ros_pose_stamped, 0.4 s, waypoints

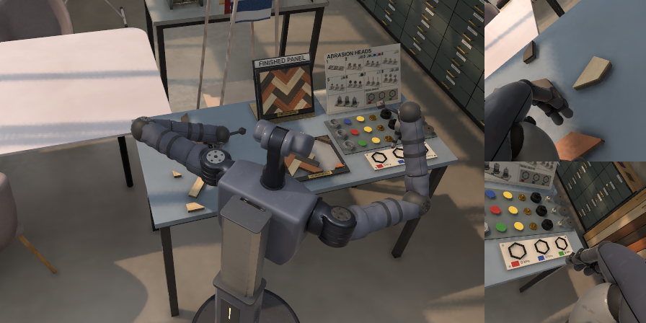R 571 -254 361, 0 0 -100, 100 0 0, 96, tips 15 -12 123, 21 106 124, 4 106 125, -13 107 122, -28 104 102. L 383 434 53, 0 0 -100, -60 -80 0, 48, tips 14 -15 124, 24 -78 126, 6 -78 125, -10 -41 66, -21 -39 60. Base. Camera -859 -386 1530, 61 34 -72, 52 -85 5
right_pose: {position: {x: 0.5712, y: -0.2541, z: 0.3612}, orientation: {x: -0.707, y: -0.707, z: 0.000, w: 0.000}}
right_gripper: {position: 0.0960}
right_thumb: {thumb_x: 0.0150, thumb_y: -0.0120, thumb_z: 0.1231}
right_index: {index_x: 0.0211, index_y: 0.1057, index_z: 0.1242}
right_middle: {middle_x: 0.0040, middle_y: 0.1062, middle_z: 0.1253}
right_ring: {ring_x: -0.0125, ring_y: 0.1067, ring_z: 0.1216}
right_little: {little_x: -0.0282, little_y: 0.1044, little_z: 0.1022}
left_pose: {position: {x: 0.3834, y: 0.4342, z: 0.0535}, orientation: {x: -0.949, y: 0.315, z: -0.002, w: 0.000}}
left_gripper: {position: 0.0476}
left_thumb: {thumb_x: 0.0145, thumb_y: -0.0153, thumb_z: 0.1243}
left_index: {index_x: 0.0240, index_y: -0.0783, index_z: 0.1257}
left_middle: {middle_x: 0.0064, middle_y: -0.0776, middle_z: 0.1253}
left_ring: {ring_x: -0.0100, ring_y: -0.0406, ring_z: 0.0658}
left_little: {little_x: -0.0215, little_y: -0.0389, little_z: 0.0597}
base: {forward: 0.0000, left: 0.0000, turn_left: 0.000}

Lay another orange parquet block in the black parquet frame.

right_pose: {position: {x: 0.5720, y: -0.2544, z: 0.3607}, orientation: {x: -0.707, y: -0.707, z: 0.000, w: 0.000}}
right_thumb: {thumb_x: 0.0149, thumb_y: -0.0119, thumb_z: 0.1231}
left_pose: {position: {x: 0.3682, y: 0.4516, z: 0.0399}, orientation: {x: -0.961, y: 0.278, z: 0.002, w: 0.000}}
left_gripper: {position: 0.0484}
left_thumb: {thumb_x: 0.0146, thumb_y: -0.0152, thumb_z: 0.1243}
left_middle: {middle_x: 0.0064, middle_y: -0.0777, middle_z: 0.1252}
left_ring: {ring_x: -0.0100, ring_y: -0.0406, ring_z: 0.0659}
left_little: {little_x: -0.0211, little_y: -0.0390, little_z: 0.0592}
